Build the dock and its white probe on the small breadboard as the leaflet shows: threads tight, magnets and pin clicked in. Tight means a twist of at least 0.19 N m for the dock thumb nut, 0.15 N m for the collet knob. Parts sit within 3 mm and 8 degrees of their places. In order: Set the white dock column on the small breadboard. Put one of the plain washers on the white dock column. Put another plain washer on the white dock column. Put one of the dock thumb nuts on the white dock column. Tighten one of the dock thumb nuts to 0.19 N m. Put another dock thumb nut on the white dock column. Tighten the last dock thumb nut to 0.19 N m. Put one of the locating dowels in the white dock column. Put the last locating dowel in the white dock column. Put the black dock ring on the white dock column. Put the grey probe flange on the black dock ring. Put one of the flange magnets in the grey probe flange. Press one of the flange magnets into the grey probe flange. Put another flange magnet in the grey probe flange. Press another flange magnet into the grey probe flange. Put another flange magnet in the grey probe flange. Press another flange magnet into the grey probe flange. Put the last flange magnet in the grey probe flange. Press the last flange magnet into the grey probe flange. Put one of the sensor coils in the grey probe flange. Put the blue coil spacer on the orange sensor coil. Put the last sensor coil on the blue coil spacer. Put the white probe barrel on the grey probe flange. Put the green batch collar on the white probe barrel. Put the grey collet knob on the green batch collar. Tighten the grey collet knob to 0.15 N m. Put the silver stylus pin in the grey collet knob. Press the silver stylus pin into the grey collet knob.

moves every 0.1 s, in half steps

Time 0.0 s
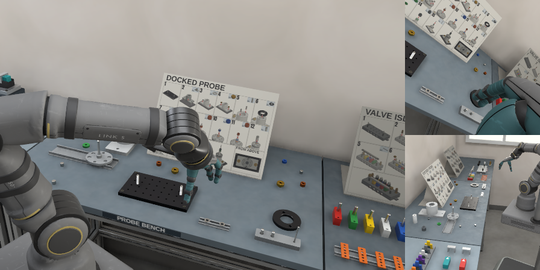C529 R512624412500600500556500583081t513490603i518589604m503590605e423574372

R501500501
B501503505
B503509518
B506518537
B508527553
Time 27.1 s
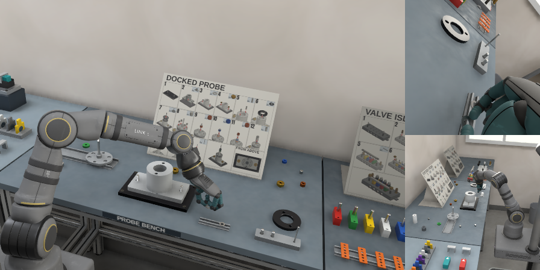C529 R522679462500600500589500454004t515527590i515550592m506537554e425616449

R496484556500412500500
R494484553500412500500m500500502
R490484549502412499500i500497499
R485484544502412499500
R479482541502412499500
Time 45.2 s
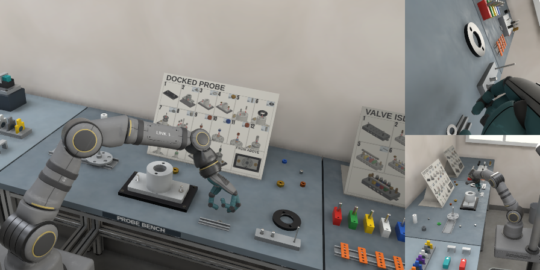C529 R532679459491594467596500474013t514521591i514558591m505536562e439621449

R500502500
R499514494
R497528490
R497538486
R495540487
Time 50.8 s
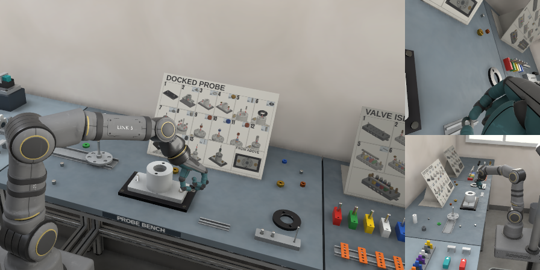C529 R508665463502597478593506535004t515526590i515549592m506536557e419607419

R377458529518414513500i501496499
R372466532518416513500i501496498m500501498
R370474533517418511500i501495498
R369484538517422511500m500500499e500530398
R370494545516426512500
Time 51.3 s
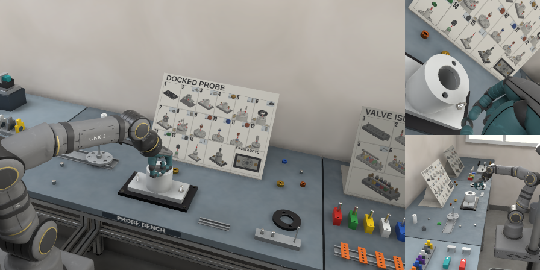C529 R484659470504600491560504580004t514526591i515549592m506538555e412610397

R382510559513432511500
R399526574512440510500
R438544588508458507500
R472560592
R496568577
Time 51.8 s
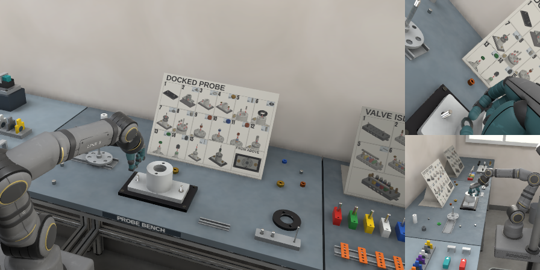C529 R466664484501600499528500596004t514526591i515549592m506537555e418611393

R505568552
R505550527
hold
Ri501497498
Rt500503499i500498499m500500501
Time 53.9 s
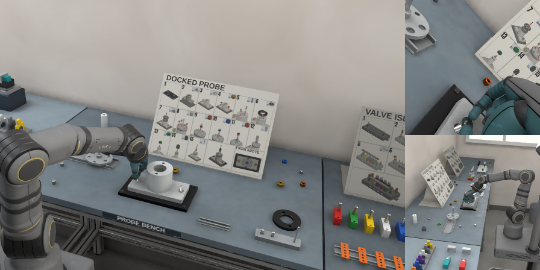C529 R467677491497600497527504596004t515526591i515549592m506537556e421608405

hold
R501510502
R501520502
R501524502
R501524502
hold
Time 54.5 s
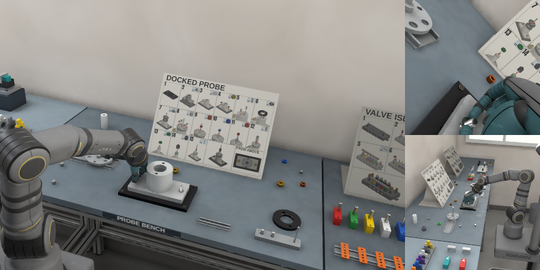C529 R467680491497600497527504596004t515526591i515549592m506537556e422608406

hold
hold
hold
Rt499502499
Rt500501500i500499500
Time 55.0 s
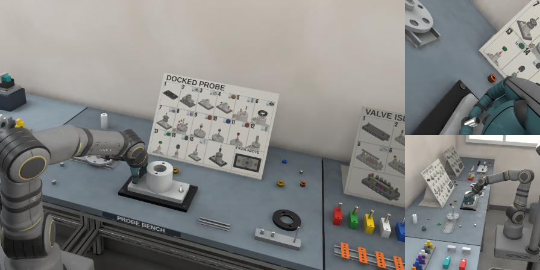C529 R467681491497600497527504596004t515526591i515549592m506537556e422608406

Rt500499500i500501500
Rt500498500i500502500
Rt500498500i500503500
Rt500495500i499506500m500500501
Rt500495500i499507500m500499503
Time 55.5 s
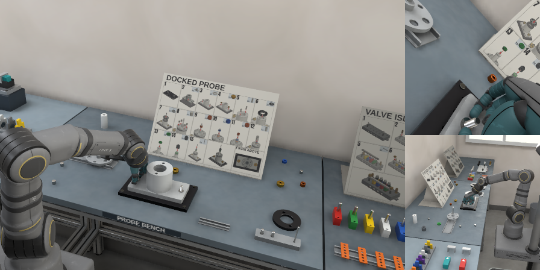C529 R467681491497600497527504596010t515523591i515553592m506537557e422608406

Rt499497500i499506500m500499504
Ri499505500m500500504
Rm500500503
hold
hold
R500482500
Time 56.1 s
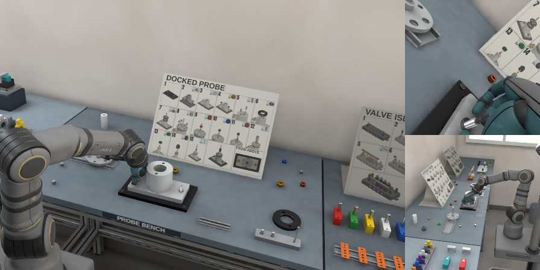C529 R467681491497600497527504596014t514521591i514559591m506537562e422608406

R500468500
R501466502i500499500
R503476501
hold
hold
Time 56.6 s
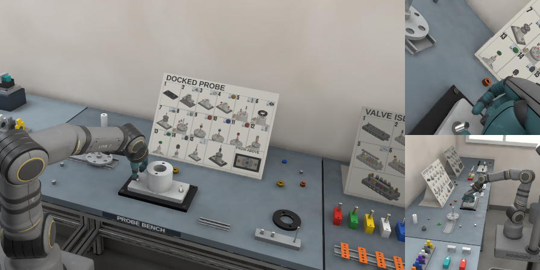C529 R468676491497600497527504596014t514520591i514558592m506537562e421608405

hold
hold
Ri500501502m500500501
Rt501495506i500507508m499501510
Rt500484513i501519513m498512530
Rt499475512i504526510m499531539
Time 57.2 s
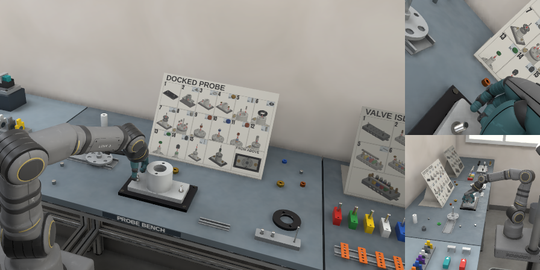C529 R468676491497600497527504596025t515515598i514567601m505537575e421608405

Rt500475506m501549531
Rt499484500i505509500m501537515
Ri503504499m501524501
Rt499497499m501511499
hold
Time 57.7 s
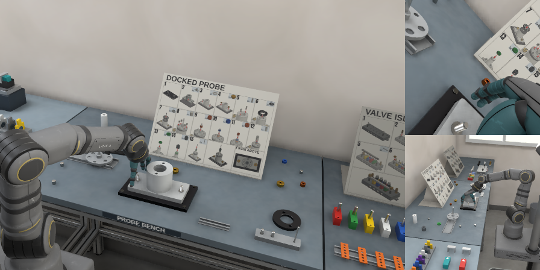C529 R468676491497600497527504596081t513490603i520588604m505588605e421608405

hold
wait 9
R503482514t500506501i500497501m500498500
R509466534t500512501i500489501m500493500
R522458570502500499500t500515501i500485501m500488500
R536460601t500513500i500487500m500489500
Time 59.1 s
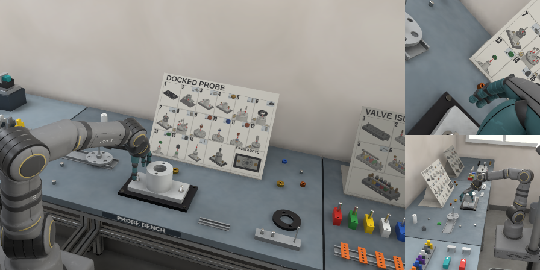C529 R469672495497600497527504596068t513500605i520578605m506583605e421608408

R566466615503500496500t500512500i500489500m500488500
R595470610504500495500t500507500i500489500m500488500
R621482583506498494500t500508500i500495500m500488500
R631498555i500496500m500495500
R610522527505498497500t499500500i500499500m500499500
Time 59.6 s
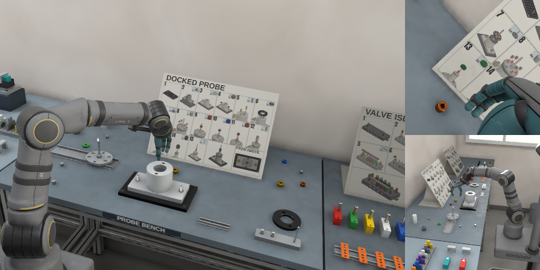C529 R483667512499600498527502596041t513513605i520566605m506567606e420612442

R576540511t500504499i500496499m500498499
R542538502t500501500i500499500m500497500
Rt500503500i500499500m500498500
Rt500499500i500501500m500499500
hold
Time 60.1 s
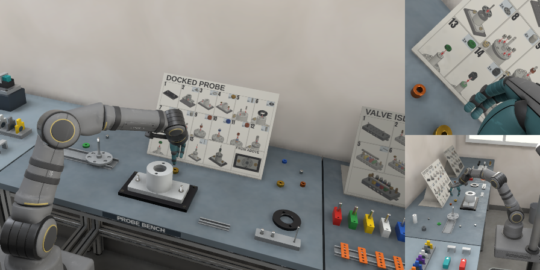C529 R496673515499600500526500597035t513516604i520563605m506564605e425616449

Rt500499500
hold
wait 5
R498514496
R495530496
R493546495
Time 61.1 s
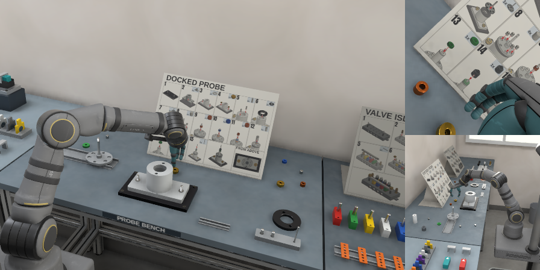C529 R496674514500600500526500597036t513515604i520564605m506564605e425616449

R494550497
R496546497499502498500
R499536498
R500524500
R500512500500500500500
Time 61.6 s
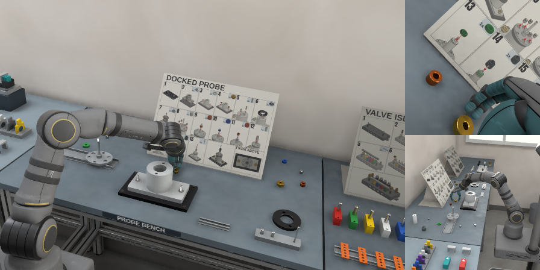C529 R495683514500600500527500596036t513515604i520564605m506564605e425616450

hold
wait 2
Rt500503500i500498500m500497500
Rt500505500i500496500m500495500
R503500501
Rt500504500i500496500m500495500
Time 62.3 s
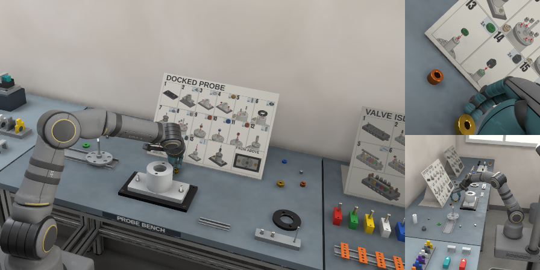C529 R495683514500600500527500596029t513519604i520561605m506560605e425617450

Rt500503500i500496500m500495500
Rt500503500m500495500
Rt500504500i500496500m500495500
Rt500504500m500495500
Rt500499500i500496500m500500499
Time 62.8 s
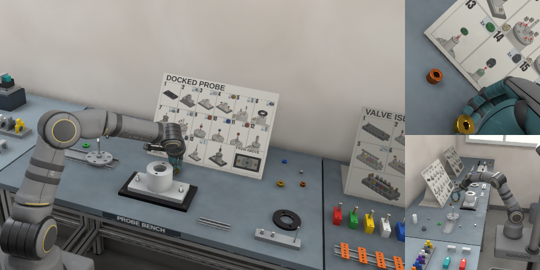C529 R495683514500600500527500596021t513522605i520556605m506554606e425617450

Ri500496500m500501499
Rt500504499i501500500m500497499
Rt501512497i500499499m500494498
hold
Rt501512497i499496499m499494498
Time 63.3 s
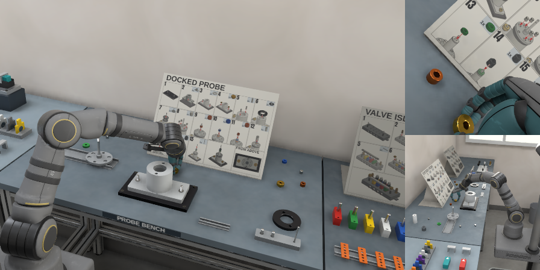C529 R495683514500600500527500596019t513523604i520555605m506554605e425617450

Rm499493498
Ri499495499
hold
hold
R504478495500498500500
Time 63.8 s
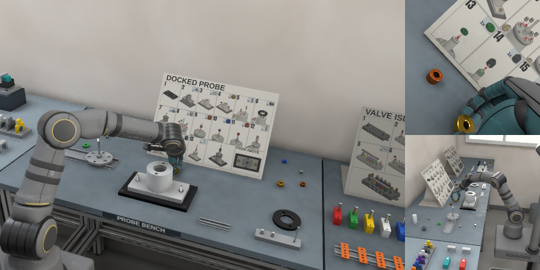C529 R495683514500600500527500596018t513523604i520554605m505553605e425617450

R512456489500494500500
R540442465500482500500
R565442438500470500500
R574444406500456500500
R562446383500446500500
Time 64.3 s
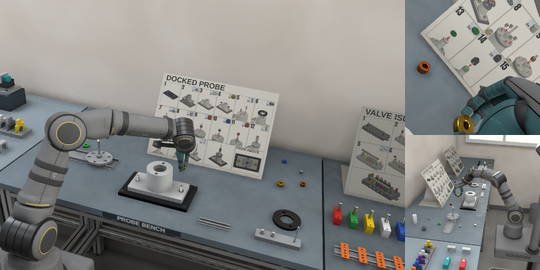C529 R502674506500600500514500599018t513523604i520554605m505553605e431617448

R526450370500444500500t500512497
R493458372500448500500t500513497i499495499m500492497e514486458
R472478392500458500500t500515496i499494498
R471496420498470501500i499493498m500491496
R479506452499482503500t500515495
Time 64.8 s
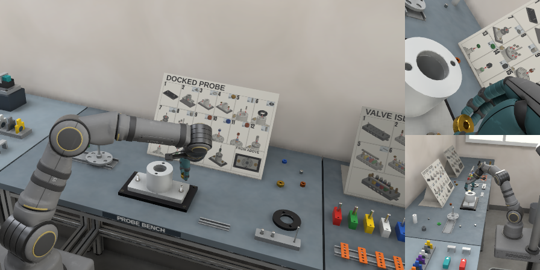C529 R503667484501600501482500598017t513524604i520554605m505553605e435615441

Ri499494498
Rt500513497i499495499m500492497
Rt500510497i499496499m500493497
hold
Rt500511497
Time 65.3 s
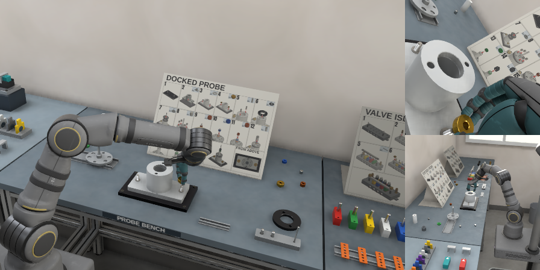C529 R502668481500600500478500598018t513523604i520554605m506553605e434615440

R499502503
R500510504499500498500
R500518504
R500524504
R501524502
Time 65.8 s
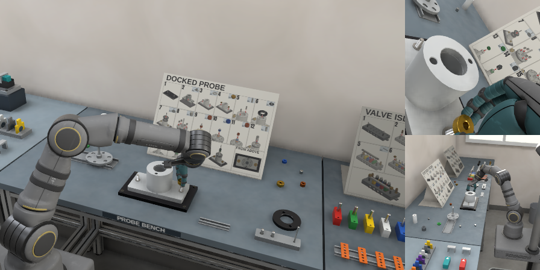C529 R502671481500600500478500598018t513523604i520554605m506553605e434615440

R501526502
R501526502
R500520500
R500512500
hold
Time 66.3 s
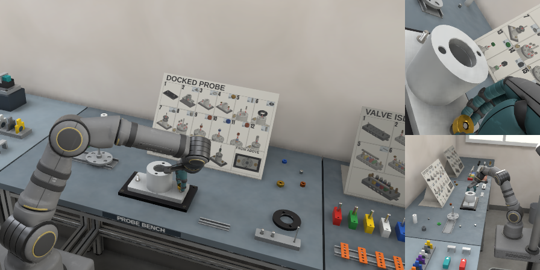C529 R502675481500600500478500598018t513523604i520554605m506553605e435615441

hold
R501500502499538498500
R502500499499578498500
R502500499500612500500t501513497
R501500497500624500500
R501502497500620500500t501514496i499495498m499492497
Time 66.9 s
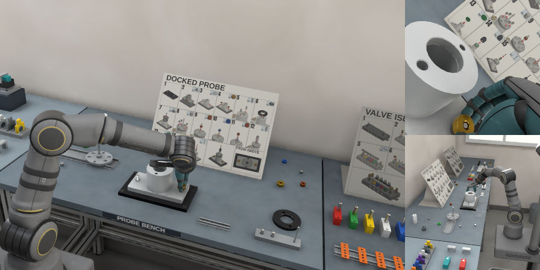C529 R502675481501600499517501599018t513523604i520554605m506553605e426610433

R501502497502612499500t501515495i499494498m499491496
R500500500504590498500i499493498m499490496
R501498502504558498500t501514496
R501498502501530497500
hold
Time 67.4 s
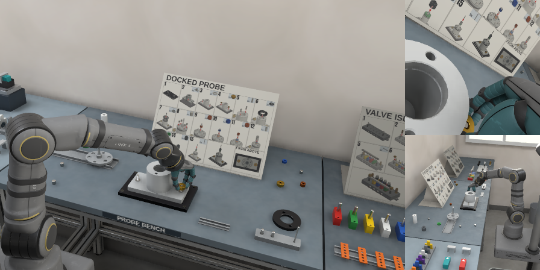C529 R502675481500600500573500569017t513524604i520554605m505553605e421607421

hold
Rt501513497i499495499m500492497
Rt501510497i500496499m500493497
hold
Rt500506499i500498500m500496499
Rt500501500i499500500m500499500
Rt500499500i499501500m500501500
Rt500499500i500502500m500501500
Rt500498500i500502500m500502500
Rt500498500i500503500m500503500
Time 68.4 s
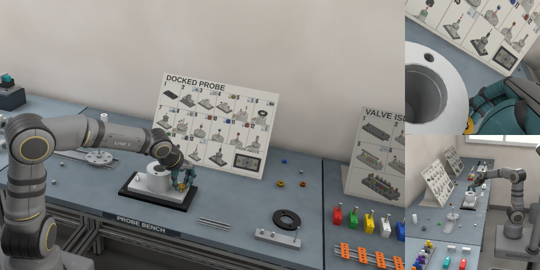C529 R502675481501600499574500568023t513521605i520557605m506555606e420607421

Rt500493500i500507500m500509499
Rt500494500i500506500
Rt500496500m500505500
hold
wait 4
R500502500500490500500
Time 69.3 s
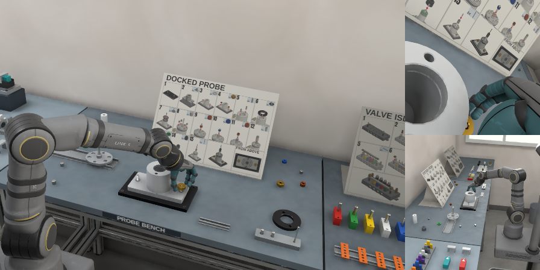C529 R502675481501600499574500568036t513515605i520563605m506563605e420607421

R500502500501472502500
R500502500501452502500
R501500502501436502500
R500500504502430499500
R500500504502428499500
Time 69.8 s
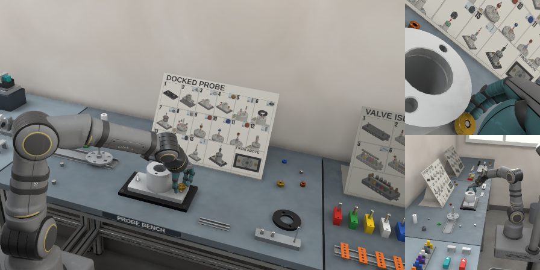C529 R501675481500600499551501586036t513515605i520563605m506563605e422608426

R500500504502440499500
R501498502502460499500
hold
R500500500
hold
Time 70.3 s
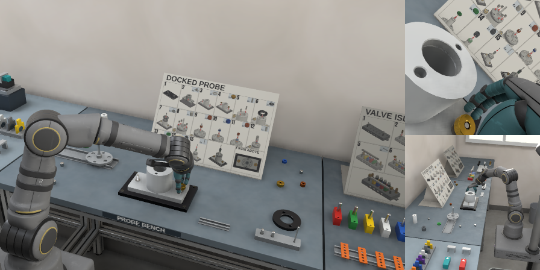C529 R501675481501600500527500596036t513515605i520563605m506563605e425610432

hold
hold
R505500513
R506500524
R499500528
R489500526
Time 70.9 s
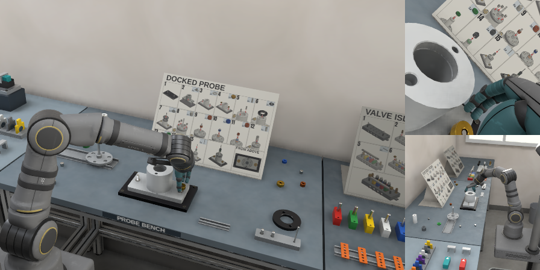C529 R502675484501600500527500596039t512512605i520563605m506563605e425610434

R485500526
R485500531t501505500
R496500534
R508500536t501509499e505510534
R522500529t500511499
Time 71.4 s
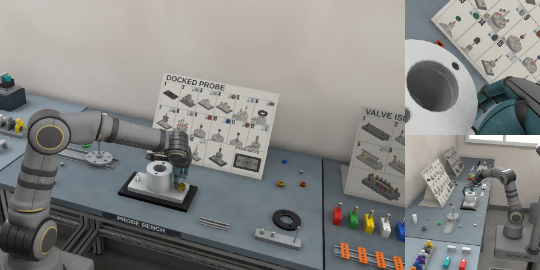C529 R500675489500600500527500596041t515510605i520563605m506563605e425611435

R532500517t498511499
R535500502t496508499
R534502487t494503499
R524502476
R511502469t495496500
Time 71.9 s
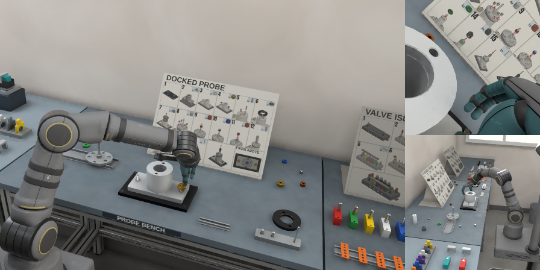C529 R506675489500600500527500596026t512524603i520563605m506563605e428613441

R497502470t497493501
R489502472t498491502
R480502479t501488502
R473502487t503487502
R470500498t506489502
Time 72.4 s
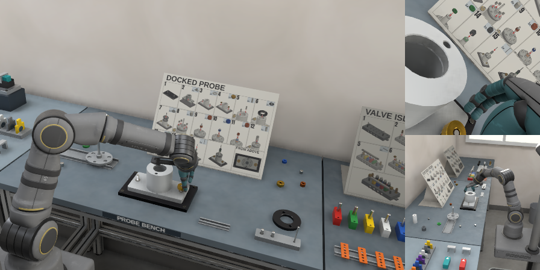C529 R504676484501600500527500596037t505514604i520563605m506563605e427611437

R468500508t509493501
R474500519t510498501
R483500527t507502500
R496500531t504504500
R508500532t500505500
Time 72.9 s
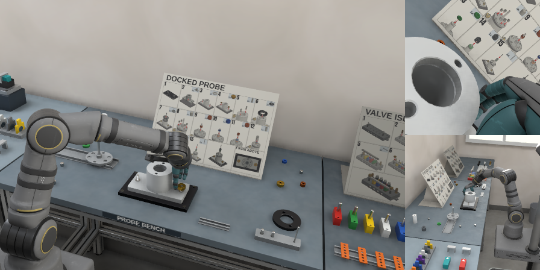C529 R500676488501600500527500596041t517510605i520563605m506563605e425610435

R522500524t498506500
R531500515t497506499
R534500500t495505499
R534500487t492504499
R525502475t491501500
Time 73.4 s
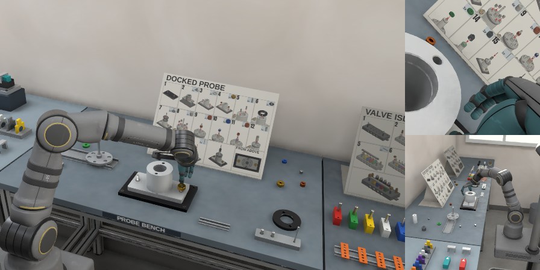C529 R504675491500600500527500596030t518520604i520563605m506563605e428613440

R514502467t491497500
R502502465t492492501
R490502469t495489501
R481502476t499486502
R473502487t502488501
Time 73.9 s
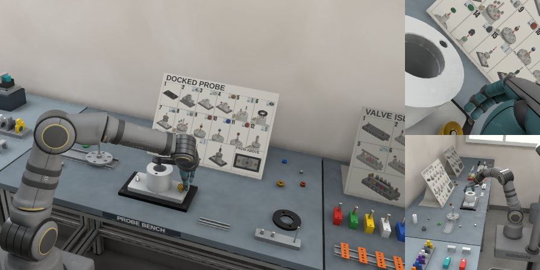C529 R505676485501600500527500596032t506518603i520563605m506563605e427612438

R470502498t505491501
R471500509t507495501
R476500519t507499501
R485500526t506503500
R496500531t504505500
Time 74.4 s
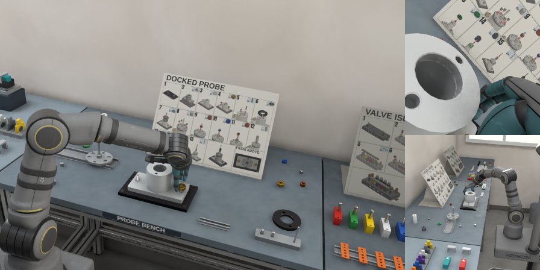C529 R500676487501600500527500596043t514508605i520563605m506563605e425610434

R510500531t502506500
R523500526t500507500
R531500515t498507500e517518541
R534500500t496506500
R534500487t493505499
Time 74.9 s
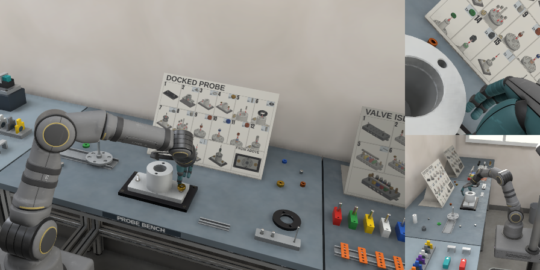C529 R504676491500600500527500596033t519518605i520563605m506563605e427612440

R525502475t492502499
R514502467t491498500
R502502465t493494501
R490502469t495490501
R481502476t498486502
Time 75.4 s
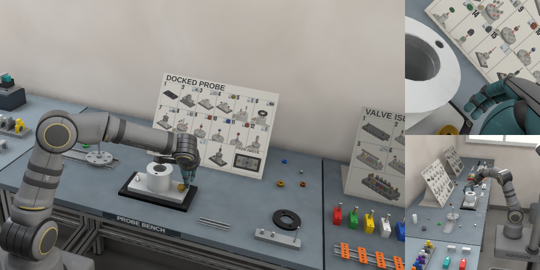C529 R506676486501600500527500596028t507523603i520563605m506563605e428612439

R474502482t502486502
R474502480t505488501
R480500475t508493501
R488500477t507497500
Rt503503500
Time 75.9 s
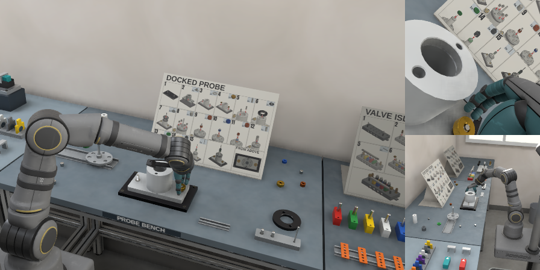C529 R502676482501600500527500596042t513509605i520563605m506563605e425610434

Rt501505500
Rt500505500
Rt500504500
hold
R502500504
R503498514
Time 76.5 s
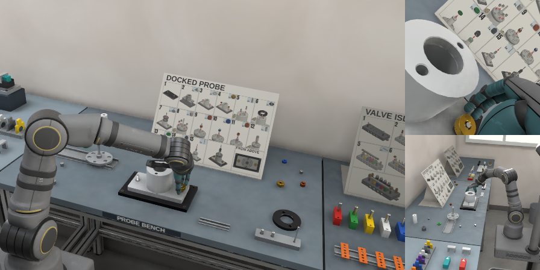C529 R502676481501600500527500596036t513515605i520563605m506563605e425610433

R504498525
R498498526
R488500524
R485500526
R485500531
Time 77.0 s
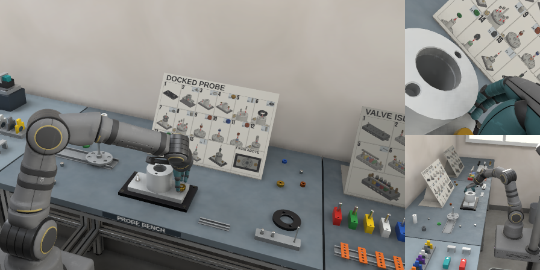C529 R501676485501600500527500596041t512509605i520563605m506563605e425610434

R497500536t501507500
R507500535t501509499
R522500529t499510499
R532500517t497509499
R537502501t496507499
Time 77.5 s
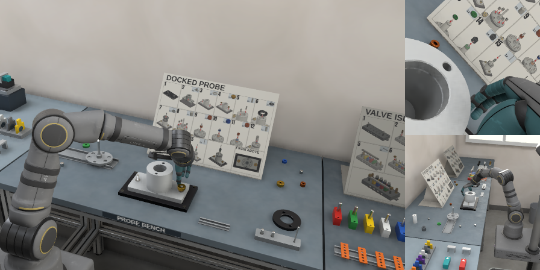C529 R502676491500600500527500596033t516518604i520563605m506563605e426612439

R534502487t495503499
R523502474t495499500
R511500469t496496501
R499500469t498493501
R488502473t499490502
